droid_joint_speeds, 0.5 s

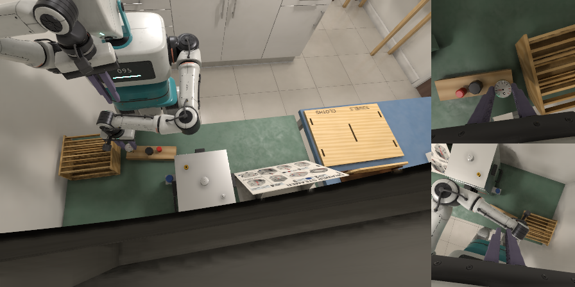R joints 145 17 -91 92 -40 99 -108, 302 -19 501, 8 4 -100, 15 -99 -3, 12. L joints 83 -4 -98 101 81 -84 96, 294 -91 100, 0 0 -100, -17 -99 0, 43. Torso joints 369. Base. Camera 723 187 1056, -37 14 -92, 18 98 8

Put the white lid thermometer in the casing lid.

[0.00, 0.00, 0.00, 0.00, 0.00, 0.00, 0.00, 0.91, 0.08, 0.30, 0.09, 0.30, 0.09, -0.07, 0.00, 0.74, 0.000, 0.000, 0.000, 0.000]
